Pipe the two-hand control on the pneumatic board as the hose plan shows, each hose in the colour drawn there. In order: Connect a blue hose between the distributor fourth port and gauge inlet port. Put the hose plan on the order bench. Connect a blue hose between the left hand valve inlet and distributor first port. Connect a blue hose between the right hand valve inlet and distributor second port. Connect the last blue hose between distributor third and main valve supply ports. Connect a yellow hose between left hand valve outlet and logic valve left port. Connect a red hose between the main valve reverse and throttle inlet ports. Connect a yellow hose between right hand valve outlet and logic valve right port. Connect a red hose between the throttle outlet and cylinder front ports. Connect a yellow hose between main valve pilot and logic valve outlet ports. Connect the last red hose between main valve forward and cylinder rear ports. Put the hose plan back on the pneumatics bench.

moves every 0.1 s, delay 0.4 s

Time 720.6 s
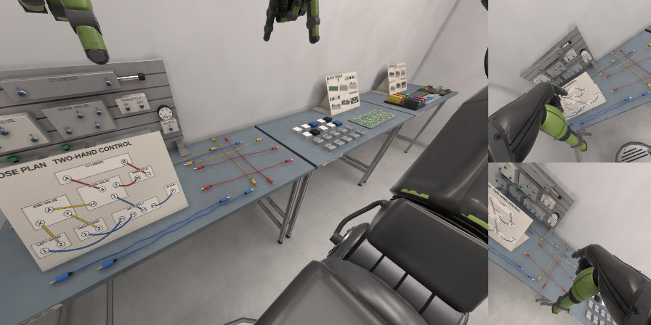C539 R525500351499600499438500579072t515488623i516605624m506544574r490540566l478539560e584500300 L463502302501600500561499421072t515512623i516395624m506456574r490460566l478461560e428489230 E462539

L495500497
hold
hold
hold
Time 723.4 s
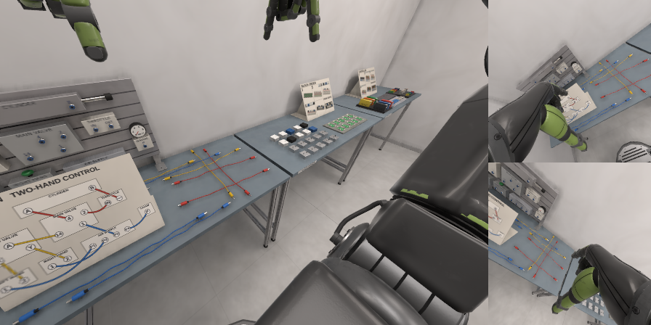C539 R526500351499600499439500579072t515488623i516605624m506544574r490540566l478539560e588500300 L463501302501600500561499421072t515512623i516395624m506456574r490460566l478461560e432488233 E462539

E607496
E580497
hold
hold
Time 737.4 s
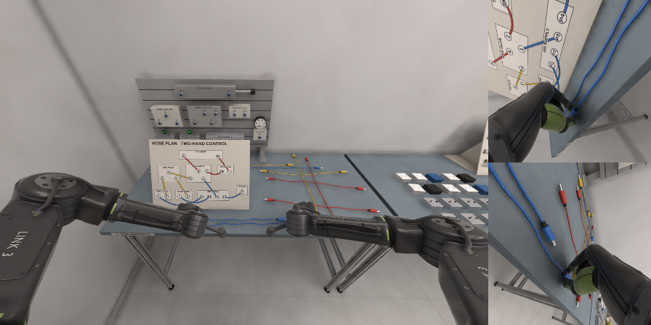C538 R567645342557582501499499600001t515535625i516559626m506543574r490541566l478539559e607581289 L444645341444583500499500400001t515465625i516441626m506457574r490460566l479461560e410562300 E500537

R497484499t502514495i503484494m500500497r500500497l500500498 L502484499t502482493i503518493m500500497r500500497l501499498
R496483499m500500497l500500498e498491505 L504484499t502485495i503515495m500500497r500500497l500500498
R495483500m500500497r500500497l500500498 L505484499i503516494m500500497l500500498
R495483500t502515495m500500497l500501498 L505484499m500500497r500499497l500500498
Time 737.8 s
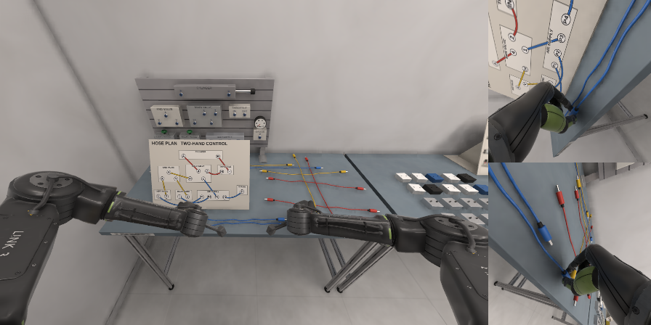C538 R567642342557582501499500600000t515537624i516558626m506544570r490540562l479539555e608580289 L444642341444583500499500400000t515464624i516442625m506457570r490460562l479460556e409560299 E500537

R495484499 L505485499
R495486499m500501497r499501498l500501499 L504486499500500501500m500499498l500499498
R497490499 L503489498
R498493499e500499501 L502493499t503483494m500499498r499499499e502494501
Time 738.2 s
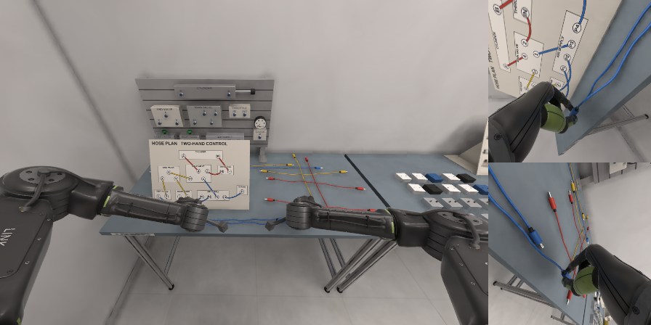C538 R565636342557582501499500600000t515536624i516559626m506544566r490540559l479539553e608577290 L446636341444583500499500400000t515464624i516442626m507456566r490460559l479460553e409557299 E500537

R499496499t503516495r500502499l500501499 L501496499
hold
Lr500499499
hold
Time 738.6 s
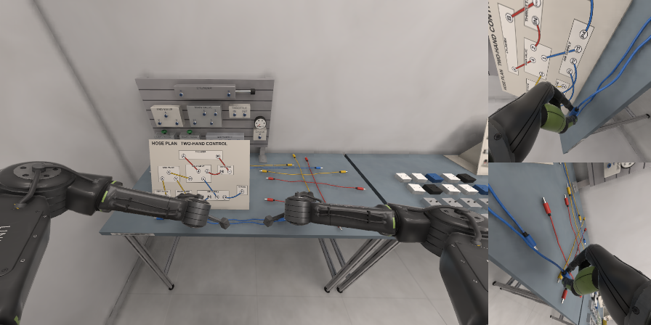C538 R564631342557582501499500600001t515536624i516558626m506545563r490541557l479540552e607575291 L447631340443582500499500400001t515465624i516442626m507456564r490459557l479459552e409555300 E500537

hold
hold
R497492498501498500500 L500493499500503500500
R494484498502494501500 L501485499500506500500
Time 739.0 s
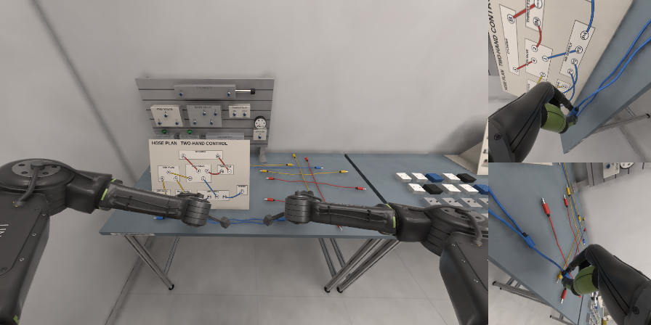C538 R564630342557582501499500600001t515536624i516559626m506545563r490543556l478541551e607575291 L447630340443582500499500400001t515465624i516442626m507455563r490458556l478459551e409553300 E500537

R491476498503491501500 L501477499500510499500
R489471497503488501500e507484499 L501472498500512499500
R487467497504486501500 L500469498500513500500e484478487
R487465498504485501500 L500467499500514500500
R487463499504486502500 L501465500500515500500
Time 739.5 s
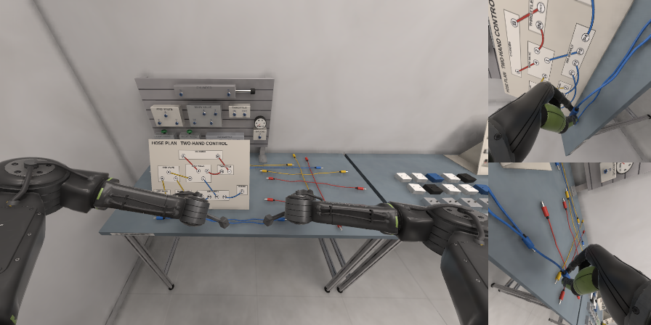C538 R562627342556583504495498600001t515536624i516559626m506545563r490543556l478541551e608574291 L448628340443582502495499400001t515465624i516442626m507455563r490458556l478459551e408551299 E500537

R486464498504485502500 L501466499500515500500
R487463497504485501500 L501465499500515500500
R487464497504485501500 L501464499500515500500e483483477
R487464498504485502500 L500464499500515499500
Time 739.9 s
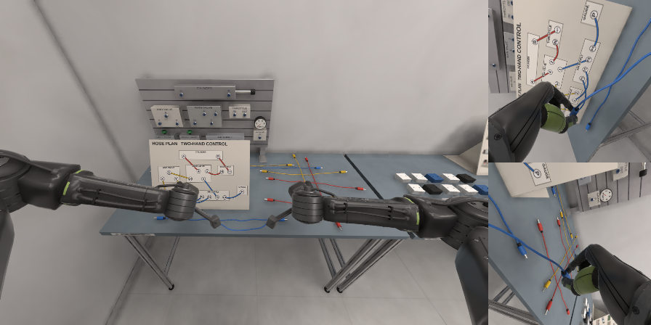C538 R558616342553583518478494597001t516536624i516559626m506545563r490543556l478541551e611567290 L448617341445582512478500402001t515465624i516442626m507455563r490458556l478459551e401543293 E500537

R487465498505485503500 L500465499500515499500
R489466498505486504500e511486489 L499467500501515498500
R490470499504486506500 L498469500501514497500t503480493i502519493r500499500
R490471499503486507500 L498470499502514496500t503477491i503522491
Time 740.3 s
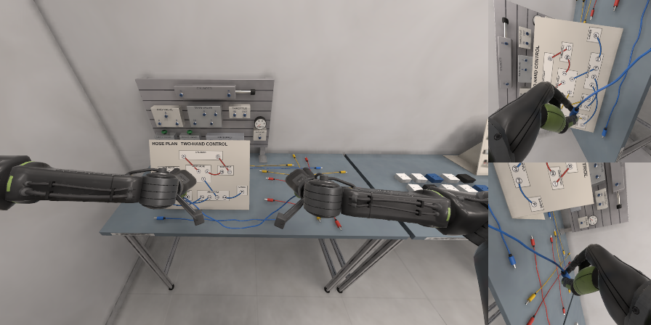C538 R551599342545582535455487588001t516536624i516558626m506545563r490543556l478541551e615561287 L449601342449582525455500411001t515465624i516442626m507455563r490458556l478459551e393536284 E500537

R491472499504487507500t503518493i502483493 L498471499502514495500t503480493i503518493l500499500
R492472500504487508500t503516494i502484494 L497471500502514495500t503477491i504522491e486502476
R491471500504486508500 L497471501503514495500t504475489i501526488
R491471500504486507500t502518494i503483494 L497471500503514495500t505471487i506528487
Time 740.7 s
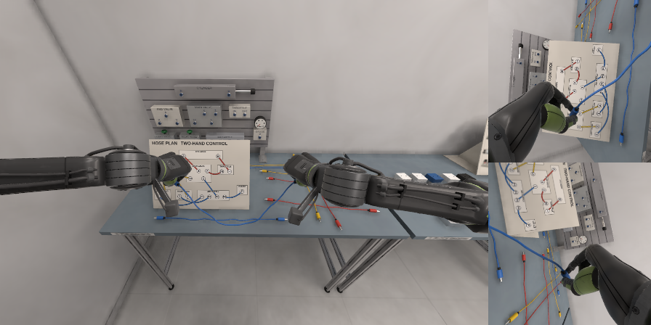C538 R545585342531581549438478576001t516536624i516558626m506545563r490543556l478541551e620555283 L449587342458583536436502423001t515464624i516442626m507455563r490457556l478459551e386533273 E500537

R491472500504486507500t502521492i504480492 L497471500502514495500t505468484i507530484
R491472500503487507500t501524490i504477490 L497471500502514495500t504467484i506531483
R491472499504487507500t502527488i504473487 L497471500503514495500
R491473499504486508500t502525489i501474488 L497471500503514495500
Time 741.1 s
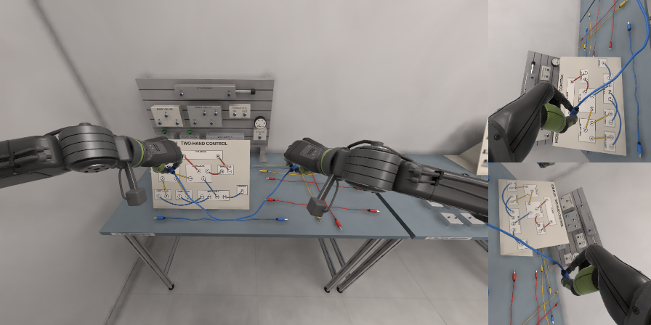C538 R540573343511581558427467560001t517536624i516558626m506545563r490543556l478541551e624553277 L449574343473584547422509438000t516464624i516442626m507455562r490457556l478458551e379534263 E500537

R492473500504486508500t503520492i501479491r500501499e503494494 L496472501502514495500
R492472500504486507500t504523490i503476489 L497472501502514496500
R492472500504486507500t504526488i503473487 L497472501503515495500
R491473501503486507500t504518493i499480491m500501499l500501500 L497472501503515495500
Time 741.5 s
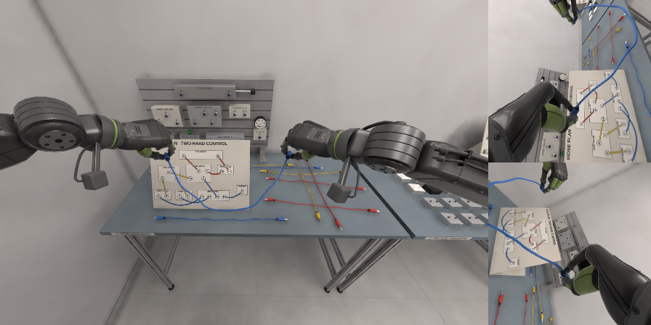C538 R535561343492578562421457543000t516537624i519558626m506545563r490543556l478541551e627551273 L448562344490584554412518456000t516464624i516443626m507455562r490457556l478458551e376537257 E500537

R491472501504487507500t502513495 L497471501503514495500
R491474500504488507500t503516493i503483492 L498472500502513496500t503470486i505528486e504495507
R503506498499503498500t501499502i500501502m500498512r500497511l501497509 L501506498499496501500
L503517498499491503500
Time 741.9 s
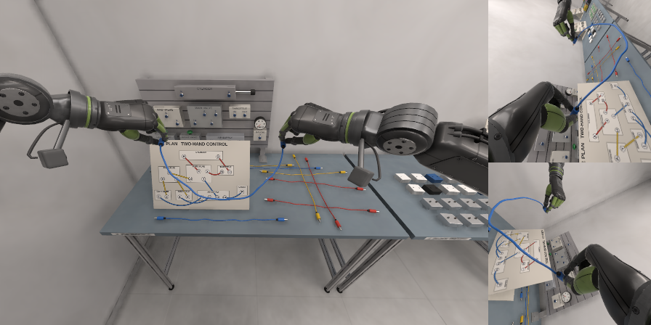C538 R531550344470572563419446524000t515543622i518551624m506545563r490543555l478541551e627550272 L448551345508582557406525476000t516464624i517443626m507455562r490457556l478458551e376538256 E500537

Ri499499501
Rt502502500i500496499
Rt502513496i502486495m500500499r500500498l500500499 L500500499
Rt504523490i504477489m500500497r500500497l500500497 Lt502474489i504524489
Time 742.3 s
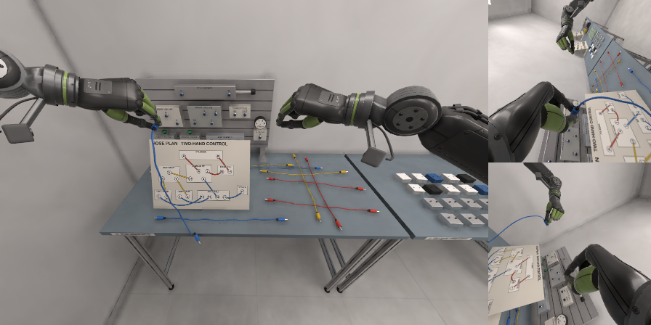C538 R528544344460569561420442514000t513543622i518552624m506545564r490542557l478541552e626549273 L447544345517581557405529487000t516464624i516443625m507455562r490457556l478458551e377537257 E500537

Rt505530485i506471484r500500497l501500497 Lt501482493i503516494r500500499l500500499
Rt506532483i507469481m500500497r500500497l501501497 Lt501484494i502514495
Rm500500497r500500497l501501498 Li501515494
Rm500500497r500500497l500500498
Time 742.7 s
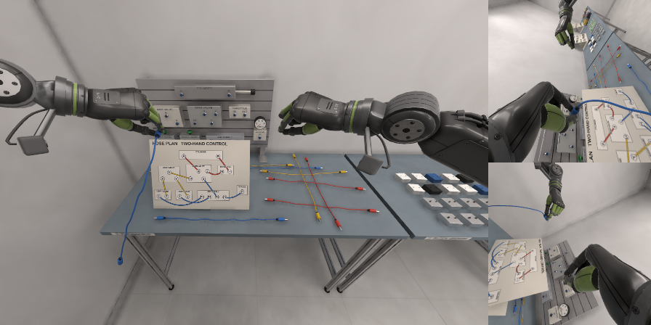C538 R529545344464570562419443517000t514541624i517552626m506543574r490540566l479539559e627549273 L447546345514580558405528484000t516464624i516443625m507455562r490457556l478458551e376538257 E500537

R500499499i506471482m500500497r500500497l500500498
Rt509529485m500500497l500500498
Rm500500497r500501497l500501498
Rm500500497l500501498
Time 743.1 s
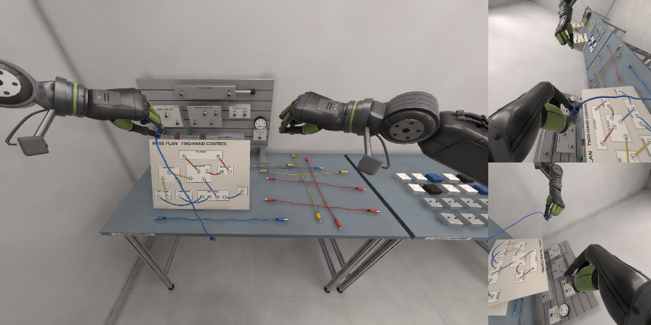C538 R529546344464570561419443517000t510544623i517549625m506543570r490540562l479540555e627549273 L447546345514581558405528484000t516464624i516442626m507455562r490457555l478458550e376538257 E500537

hold
Rm500501498r500501498l500501499
Rl500501499
Rm500501499r499501499
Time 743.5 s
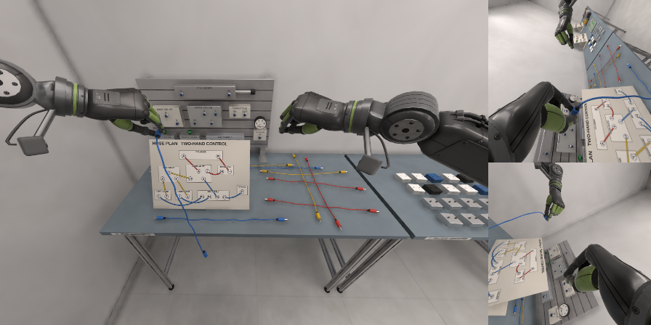C538 R529546344464570561419443517000t510545623i518549624m506544566r490540559l479540553e627549273 L447546345514581558405528484000t516464624i516442626m507455562r490457555l478458550e376538257 E500537

Rm500501499r499502499
Ri506471483
Ri505476485
Rt509519490i503486491
